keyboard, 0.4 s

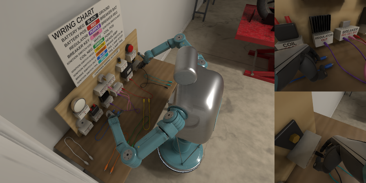R -43 1076 1150, -60 77 -20, 38 50 78, 11, tips 17 29 106, 18 65 108, 7 43 68. L -246 1097 656, 28 82 50, 87 0 -49, 11, tips 18 -29 106, 18 -65 107, 6 -44 74. Base. Camera 1927, -5 78 62, 100 6 0

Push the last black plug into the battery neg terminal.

R> d13 r10 w2 middle -1 0 4 L> x1
